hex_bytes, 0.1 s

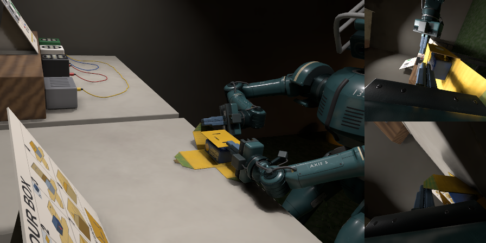R 113 396 1047, -92 0 -40, 20 87 -46, 0. L 180 408 899, -40 0 92, 0 100 0, 0. Base. Camera 474, 3 36 93, 100 -9 0

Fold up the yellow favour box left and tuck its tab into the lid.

80C7FD7FC7FA80582DFBE800800800800800800FD6800800800
